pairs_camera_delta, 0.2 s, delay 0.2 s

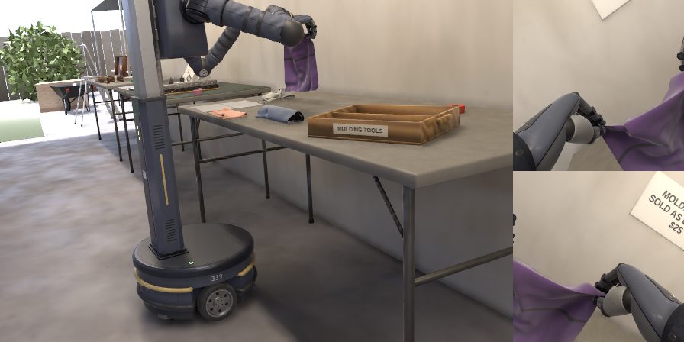R 227 -583 2143, 50 66 56, 68 -70 22, 0, tips 15 44 123, 21 57 126, 4 54 124, -12 50 122, -28 52 109. L 130 -626 2323, 63 71 33, -68 70 -22, 0, tips 13 -39 125, 20 -53 126, 4 -51 126, -12 -47 122, -28 -49 109. Base. Camera 1086, -8 -97 -25

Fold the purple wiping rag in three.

R: position x=+0 y=+0 z=+0 thumb thumb_x=+1 thumb_y=+11 thumb_z=-4 index index_x=-1 index_y=-11 index_z=-4 middle middle_x=-1 middle_y=-2 middle_z=-1 ring ring_x=+0 ring_y=+1 ring_z=+0 little little_x=+0 little_y=+0 little_z=+0 | L: position x=+0 y=+0 z=+0 thumb thumb_x=+3 thumb_y=-22 thumb_z=-8 index index_x=+0 index_y=+13 index_z=-5 middle middle_x=+0 middle_y=+6 middle_z=-3 ring ring_x=+0 ring_y=-1 ring_z=+0 | base forward=+0 left=+0 turn_left=+0.0
